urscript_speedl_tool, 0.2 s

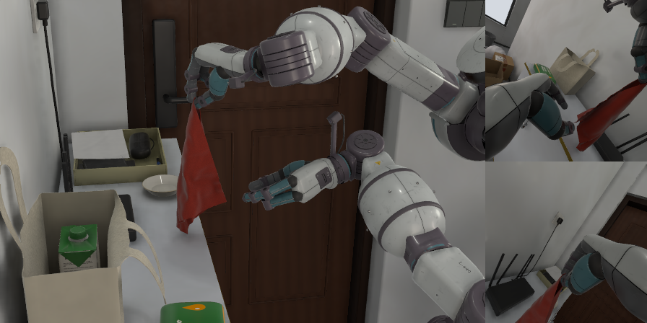R -85 393 1309, -39 82 42, -56 -57 60, 0, tips 21 49 151, 27 67 153, 9 56 79. L 33 585 1285, -92 34 19, 20 0 98, 20, tips 21 -30 153, 23 -86 155, 8 -54 93. Camera 1679, 1 37 93, 100 -1 0

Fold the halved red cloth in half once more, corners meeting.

speedl(in_tool([0.000, 0.000, 0.000, 0.00, 0.00, 0.00]), a=5) # right
rq_move(255) # right
set_thumb([0.000, 0.000, 0.000]) # right
set_index([0.000, 0.000, 0.000]) # right
set_middle([0.000, 0.000, 0.000]) # right
speedl(in_tool([0.000, 0.000, 0.000, 0.00, 0.00, 0.00]), a=5) # left
rq_move(212) # left
set_thumb([0.000, 0.000, 0.000]) # left
set_index([0.000, 0.000, 0.000]) # left
set_middle([0.000, 0.000, 0.000]) # left
